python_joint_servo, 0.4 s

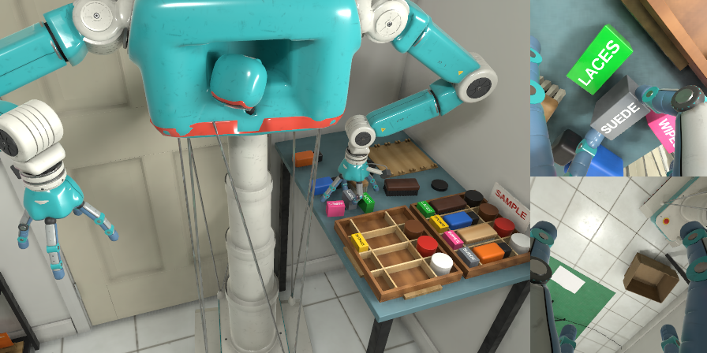R joints 37 70 -35 125 -100 98 146, 354 -333 328, 0 0 -100, 0 100 0, 126, tips 0 -73 123, 72 0 123, 0 72 123, -72 0 123. L joints -6 62 -93 127 -9 -65 -76, -29 294 43, 0 0 -100, 98 18 0, 42, tips 0 28 123, 83 0 118, 0 -27 123, -86 0 117. Torso joints 656. Base. Camera 918 -69 864, -79 10 -61, 12 99 0
right.servo_j([0.640, 1.225, -0.618, 2.185, -1.752, 1.711, 2.545])
right.gripper.move(0.126)
right.move_thumb(0.000, -0.073, 0.123)
right.move_index(0.072, 0.000, 0.123)
right.move_middle(0.000, 0.072, 0.123)
right.move_ring(-0.072, 0.000, 0.123)
left.servo_j([-0.102, 1.081, -1.626, 2.213, -0.162, -1.134, -1.328])
left.gripper.move(0.042)
left.move_thumb(0.000, 0.028, 0.123)
left.move_index(0.083, 0.000, 0.118)
left.move_middle(0.000, -0.027, 0.123)
left.move_ring(-0.086, 0.000, 0.117)
torso.move(0.656)
base.move(0.000, 0.000, 0.000)

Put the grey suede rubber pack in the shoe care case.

right.servo_j([0.641, 1.223, -0.619, 2.182, -1.753, 1.712, 2.544])
left.servo_j([-0.054, 1.178, -1.610, 2.428, -0.092, -1.247, -1.364])
left.gripper.move(0.027)
left.move_thumb(0.000, 0.011, 0.115)
left.move_index(0.078, 0.000, 0.121)
left.move_middle(0.000, -0.002, 0.111)
